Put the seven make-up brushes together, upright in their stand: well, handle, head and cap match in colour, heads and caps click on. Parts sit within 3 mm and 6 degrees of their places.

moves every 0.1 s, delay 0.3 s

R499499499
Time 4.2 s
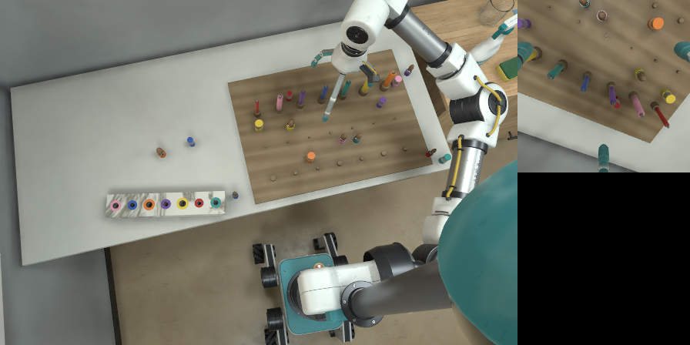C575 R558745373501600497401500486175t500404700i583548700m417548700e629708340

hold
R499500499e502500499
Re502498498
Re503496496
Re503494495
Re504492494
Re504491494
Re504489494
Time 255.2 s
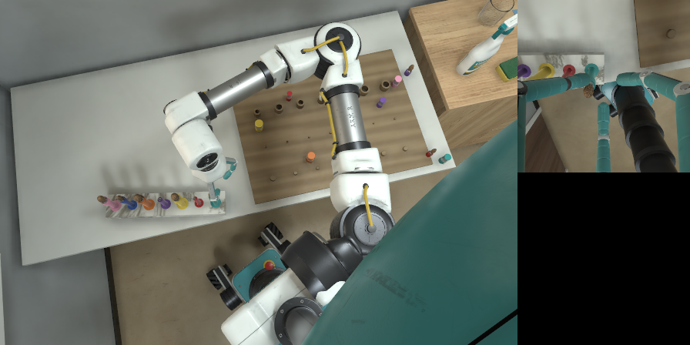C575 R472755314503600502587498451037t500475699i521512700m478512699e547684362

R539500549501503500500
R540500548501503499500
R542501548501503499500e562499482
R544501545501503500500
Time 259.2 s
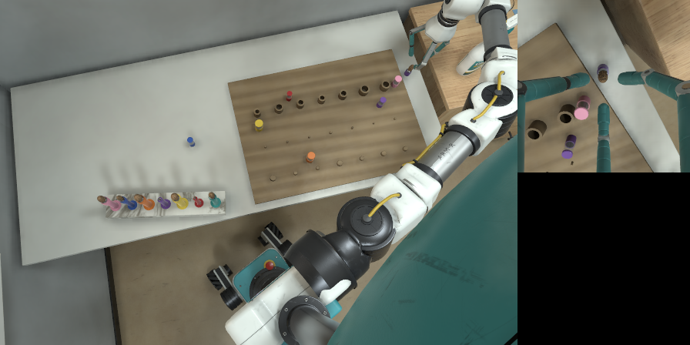C575 R630785419501600502567500426039t500474699i523513700m477513699e622690329

hold
hold
hold
hold
R499497497
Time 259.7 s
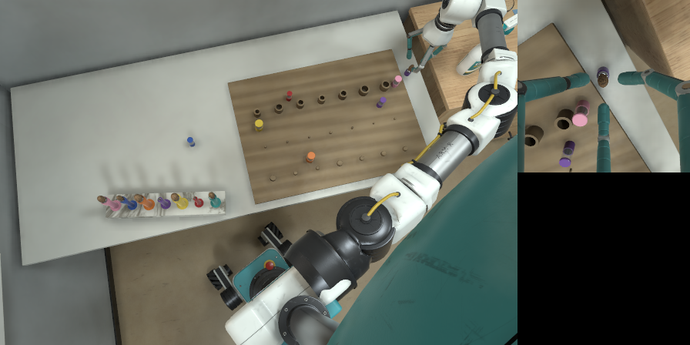C575 R630787419501600502567501426039t500474699i523513700m477513699e622690329

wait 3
R498501498
R498504498
R498508498
R499511497
R499513497
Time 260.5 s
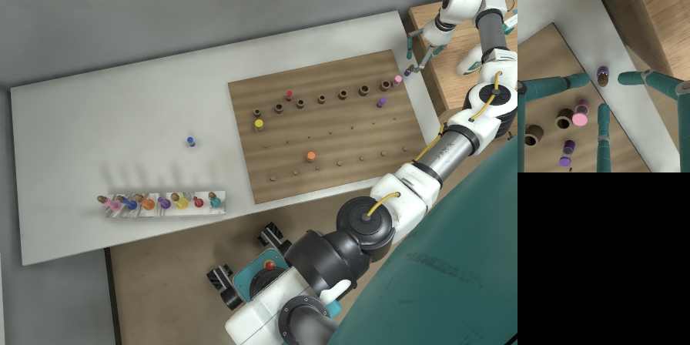C575 R630787419501600502567501426039t500474699i523513700m477513699e622690329

R499513497
R499514498
R499513498
R499513498
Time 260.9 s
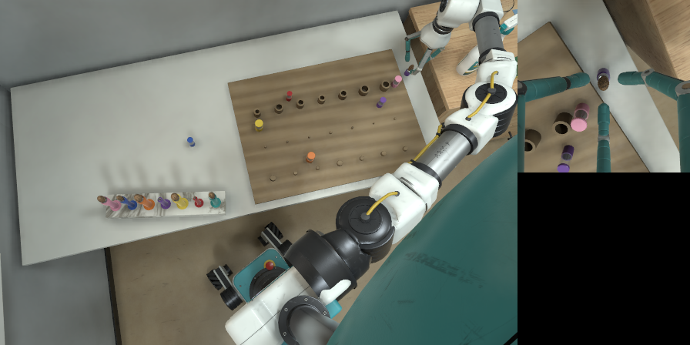C575 R630792419501600502567500426039t500474699i523513700m477513699e621691330

R500513497
R499513497
R500513497
R499510497
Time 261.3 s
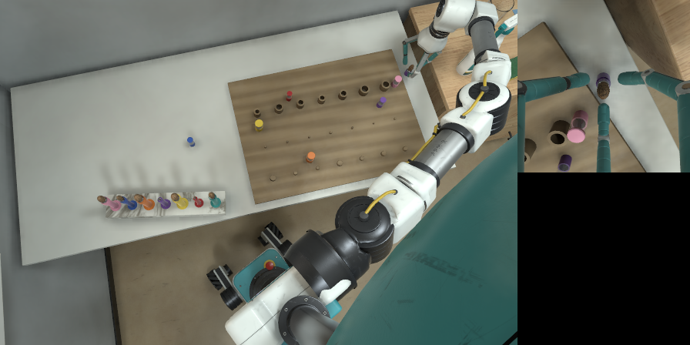C575 R630797419501600502567500426039t500474699i523513700m477513699e620693332

R499507498
hold
R498500498
hold
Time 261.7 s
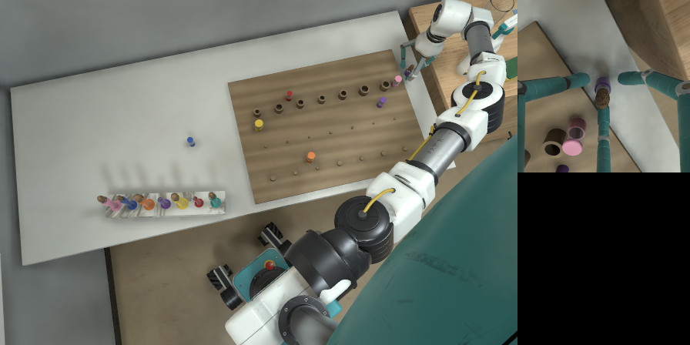C575 R630802418501600502567500426039t500474699i523513700m477513699e619695333

hold
Rt500505500i495497500m505497500
Rt500511500i490494500m510494500
Rt500511500i489494500m510494500
Rt500508498i489494497m510494497
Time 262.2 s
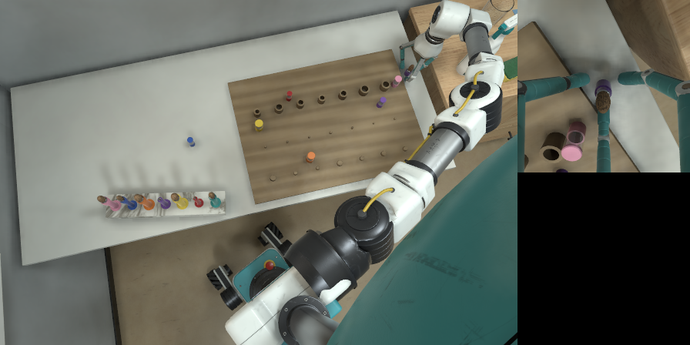C575 R630803419501600502567501426037t500475699i522513700m478512699e618695333

Rt500501500i498499500m501499500
Rt500505498i493496497m507496497
Rt500514495i482490493m518490493
Rt500524491i470483486m530483486
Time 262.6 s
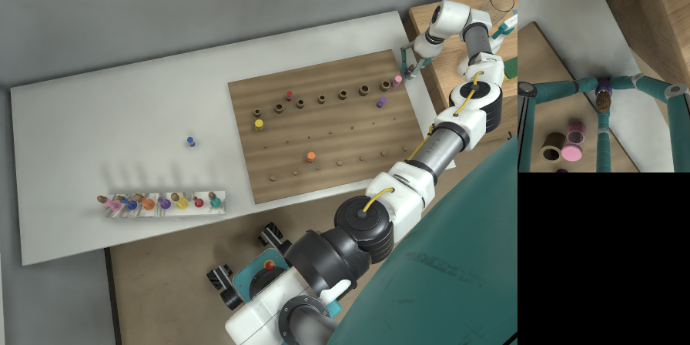C575 R630803419501600502567501426016t500485699i512507699m487507699e618695333

Rt500525490i468482484m532482484
hold
Rt500521491i471484485m530483485
Rt500520492i472485486m529483486
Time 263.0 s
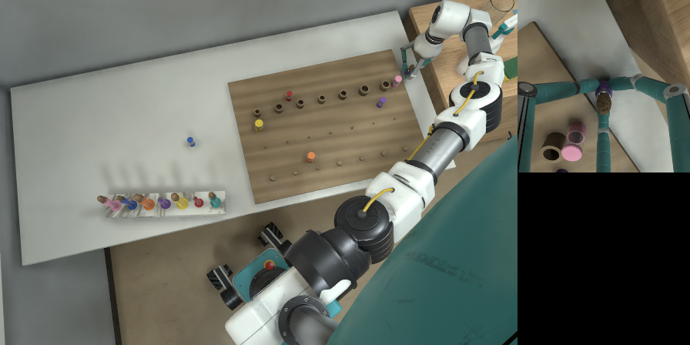C575 R630803419501600502567501426012t500488698i511506699m488507699e618695333

Rt500519493
Rt500520493i471485486m530481485
R499497497
R499495497
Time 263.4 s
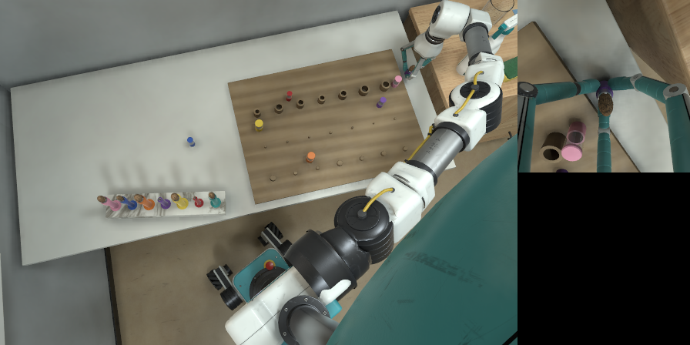C575 R630803419501600502567501426012t500488697i511506699m488507699e618695333

R499492497t500520493i471486486m529483486
R499489497
R499485497t500519493i472486487m528484487
R499481497
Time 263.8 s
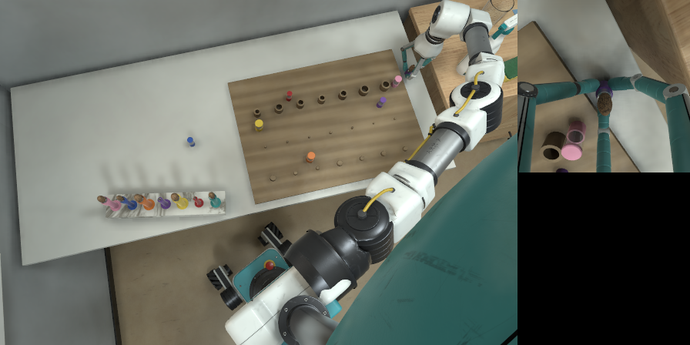C575 R630802419501600502567501426012t500488698i511506699m488507699e619694333

R499474497t500518493i473487487m527484487
R498466498
R491458495
R479455488
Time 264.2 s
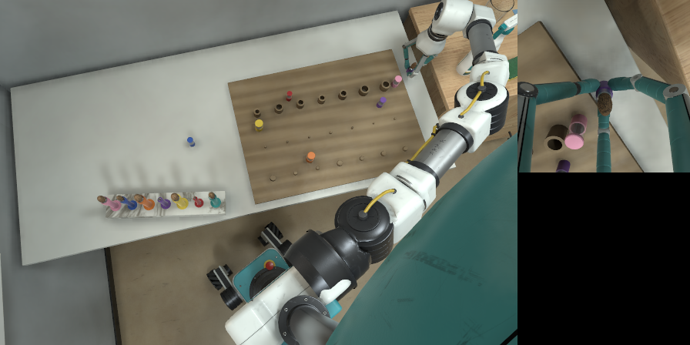C575 R630797418501600502567501426013t500488698i511506699m488507699e620692331

R465460480
R453472474
R446482471
R442489471
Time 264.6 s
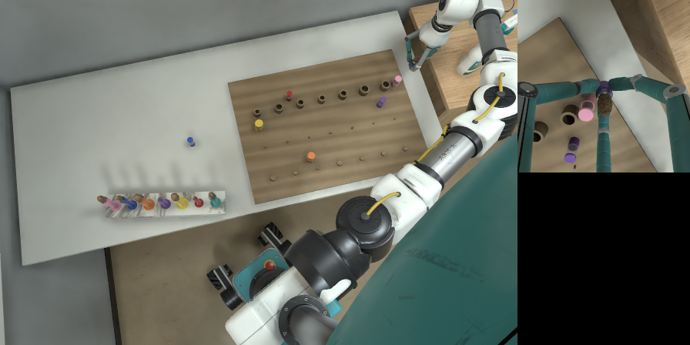C575 R624783416502600503567501426013t500488698i510506699m488507699e626688325

R442490471e506500492
R442491471
R443491470
R442491470
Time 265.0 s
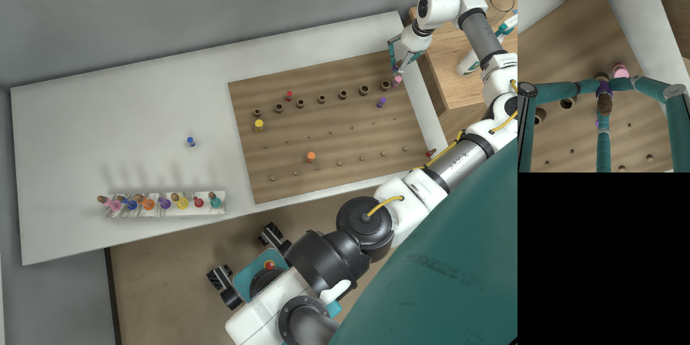C575 R605778407502600503567501426013t500488698i510506699m488507699e630685319

R442491469499499500500
R441490470499498501500
R441490470499497501500t500518494i472488488m528484487
R441490470500497501500
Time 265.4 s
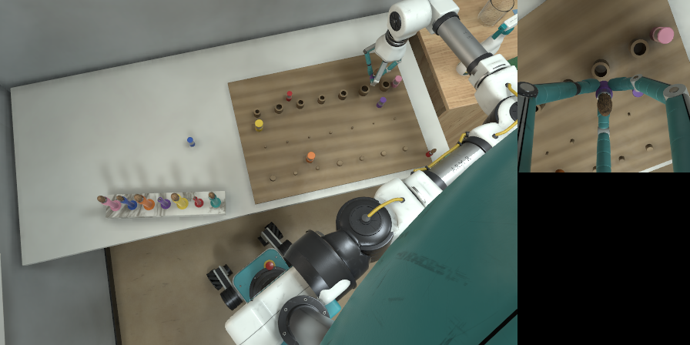C575 R585776398502600503567501426013t500488698i510506699m488507699e630685318

R442490469500496500500
R443490469500496500500
R443491469499496500500t499516494i474488488m527485487
R443492469499497500500t499515495i475489489m527485488
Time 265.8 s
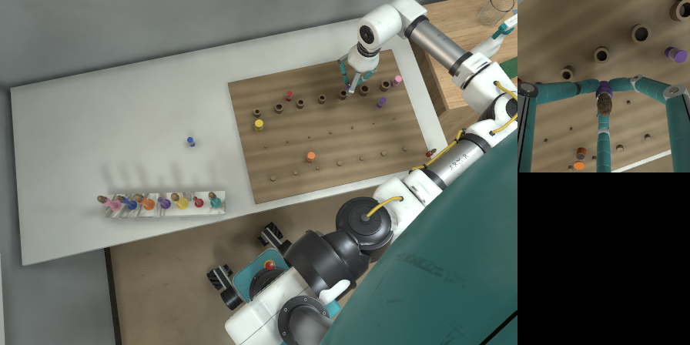C575 R565773389502600503570501428013t500488698i510507699m487507699e628685322

R442492470499497501500m526486488
R442491470500497501500e476506525
R442491471500496501500
R441490471500496500500t499514495i476489490e469505529
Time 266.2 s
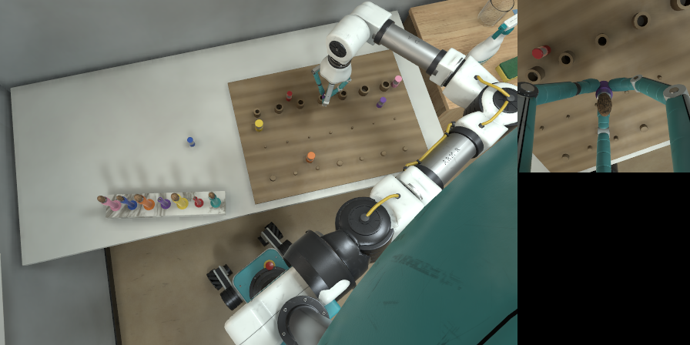C575 R545770379502600502573500431013t500488698i510507699m487507699e622688329

R442492471500496500500
R443492471500496500500t499514495m525487489
R443492470i476490490e459506528
R442490469499497501500
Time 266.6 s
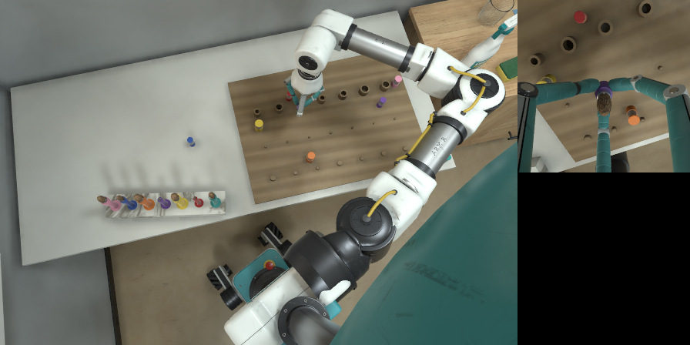C575 R525768370501600503576501435013t500488698i510507699m487507699e611690340

R441490470499496500500
R441491470500496500500
R441492470500496500500e444503523
R441492469500497501500
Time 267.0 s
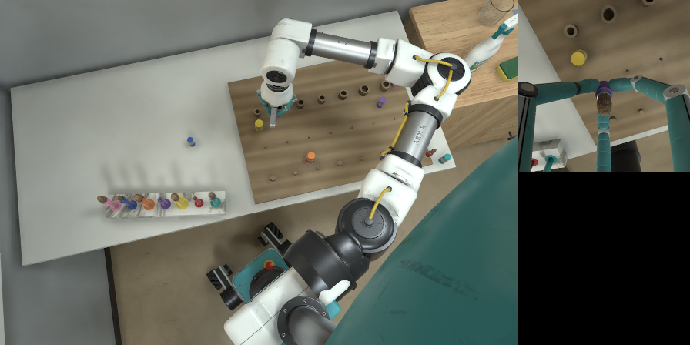C575 R505765360501600502578500438013t500488698i510507699m487507699e595693350

R442492469500496501500
R443491469
R443490469500496500500
R443490470500497500500
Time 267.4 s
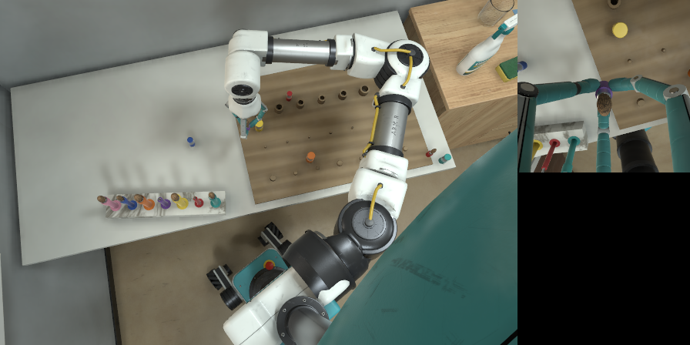C575 R484763351501600502581500441013t500488698i510507699m487507699e575694358

R442490470500496500500
R442490471501496501500e439496500
R442490471501496501500
R442491471501497501500
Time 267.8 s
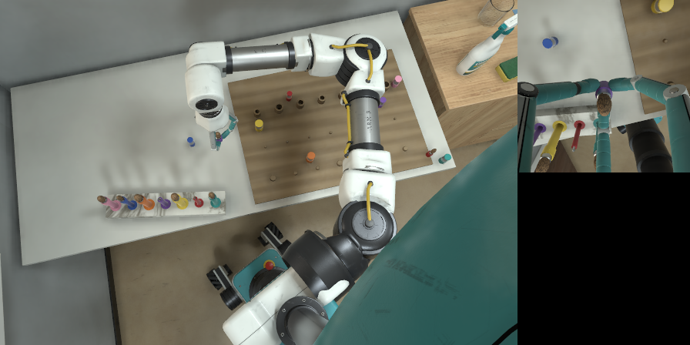C575 R464760341501600502583500445013t500488698i510507699m487507699e552694362

R443491469500497501500
R446491465500496501500t499514496i477489490m526487488
R451491459
R457492452500497501500
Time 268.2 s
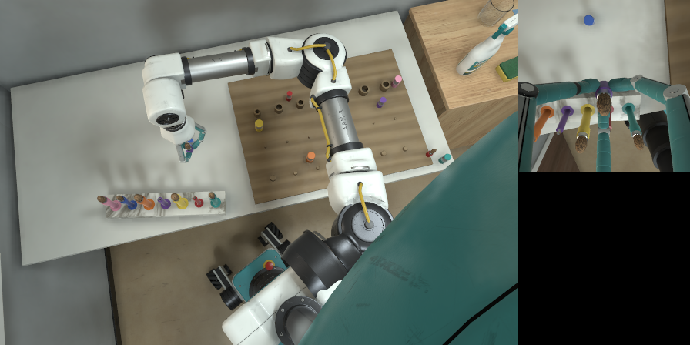C575 R444757332501600502586501448013t500488698i510507699m487507699e530693360

R467496445t499513496i478490491m525487489
R478500441t499512496i479491492m523488490
R488509447t499510496i481492492m522489490
R494521462t499510497i482493493m521490491
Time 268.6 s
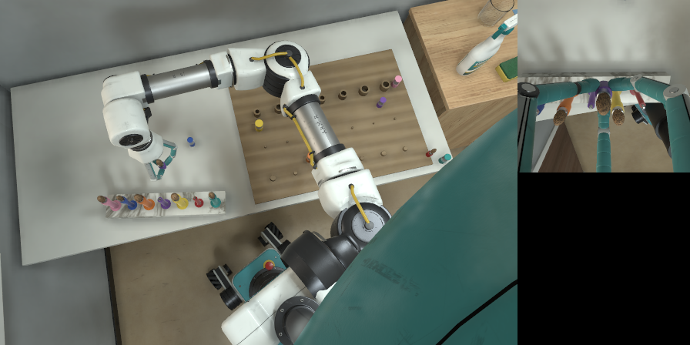C575 R428755317500600502587501452013t500488698i510507699m488507699e511691354

R498529479t499509497i483493493
R499528491t499510497i482492493m521489491
R500521496t499510497
hold
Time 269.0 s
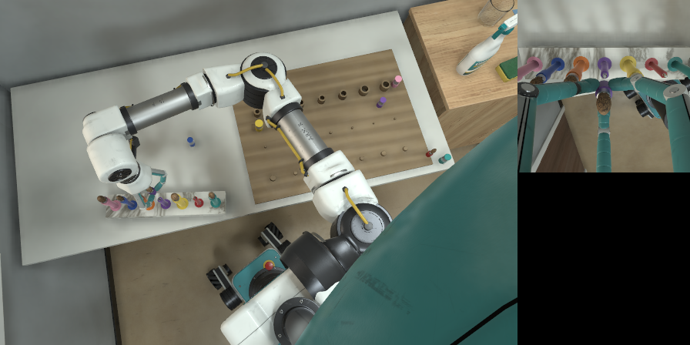C575 R424760303500600503588501452013t500488698i511507699m488507699e502695350

hold
Rt499510497i482493493
hold
Rt499509497i483494494m520490492
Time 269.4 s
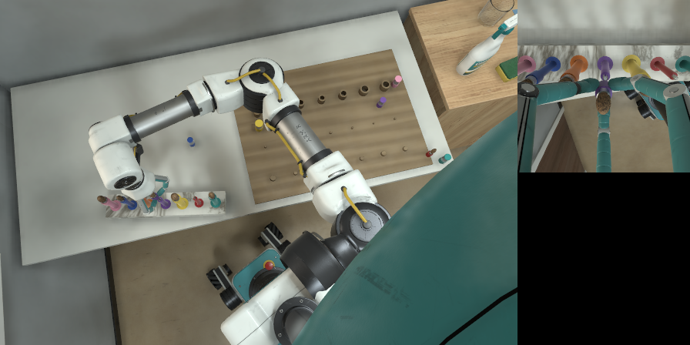C575 R424766303500600502588501452013t500488699i511506699m488507699e502698349

hold
R500500499
R501500499
R501501500
hold
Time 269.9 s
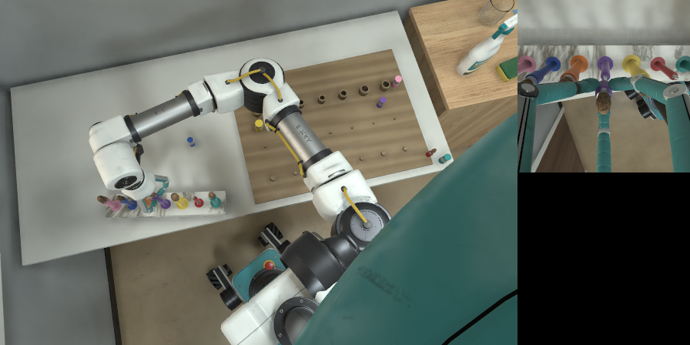C575 R424766303500600502588501452013t500488699i511507699m488507699e502698350

hold
R500499498501500499500
hold
hold
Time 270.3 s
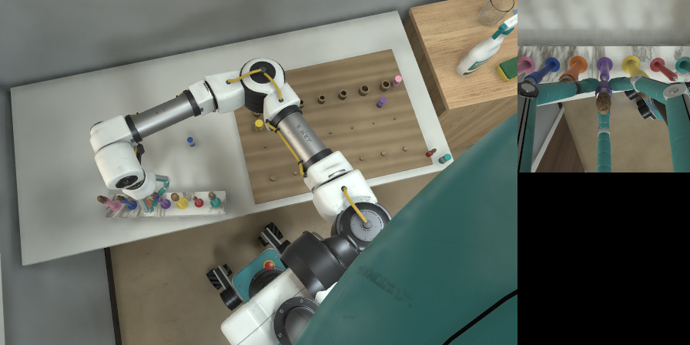C575 R424766303500600502588501452013t500488699i511507699m488507699e503698350

R500501498
R500503499501500500500
R501505498
R501506498502500500500
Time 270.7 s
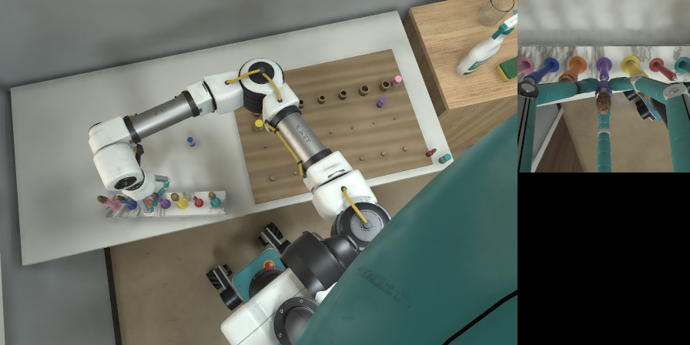C575 R424766303501600503588501452013t500488699i511507699m488507699e502698349

R501507498
R500507498
R500508498
R500508498
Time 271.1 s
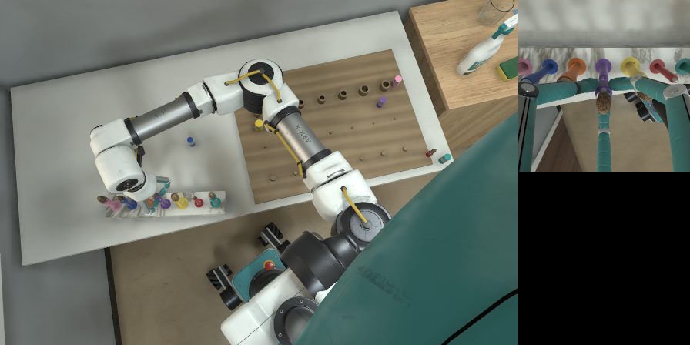C575 R425769303501600504588502452013t500488699i511507699m488507699e502698349

R500507498t499509497i484495494m519490492
R500505498
hold
hold
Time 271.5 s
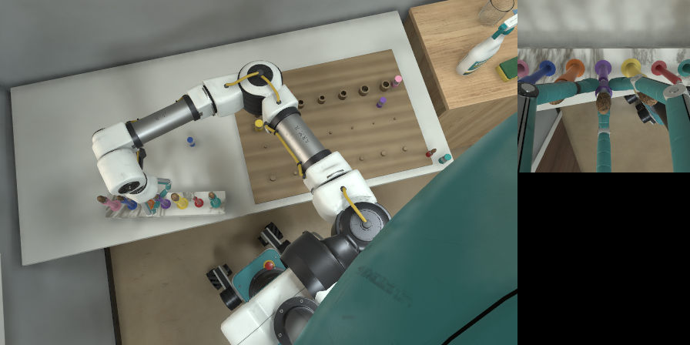C575 R425772303501600505588502452013t500488699i511507699m488507699e502700349

Rt499509497i483494494m519489492
hold
hold
R499500499
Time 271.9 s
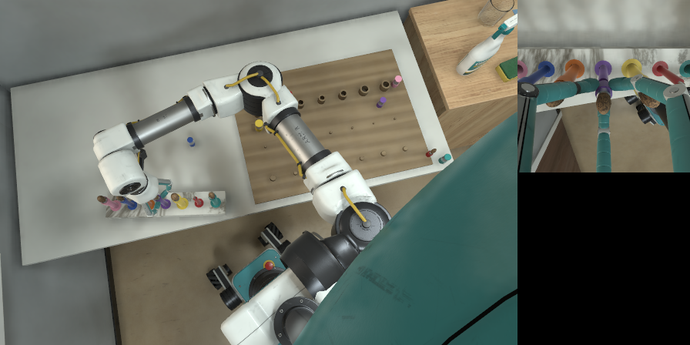C575 R425772303501600505588502452013t500488699i511507699m488507699e502700349

R499501500
hold
R499502499
R500502499
R500502499
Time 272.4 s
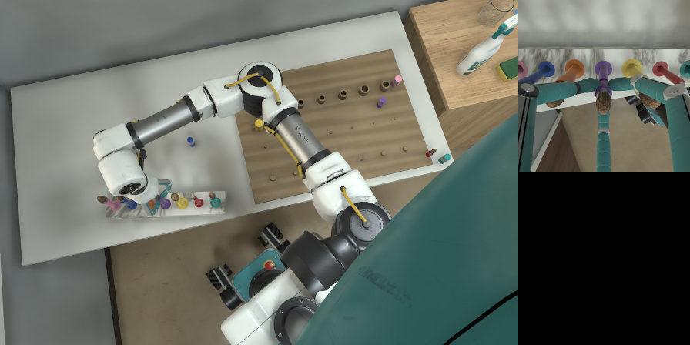C575 R425773303501600505588502452013t500488699i510507699m488507699e502700349

R500502499
R500503498
R500504498
R500504498
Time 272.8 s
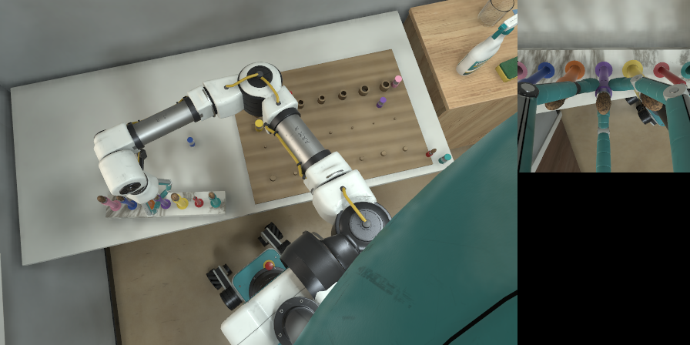C575 R425774303501600505588502452013t500488699i510507699m488507699e502701349

R499505499
R499506499t499510497m520490492
R499506499
R500507499
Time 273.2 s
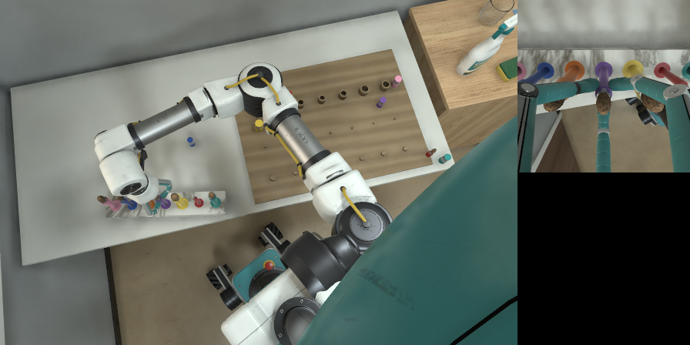C575 R425774303501600505588502452013t500488698i510507699m488507699e502701349

R500508500
R500509500
hold
R500506499
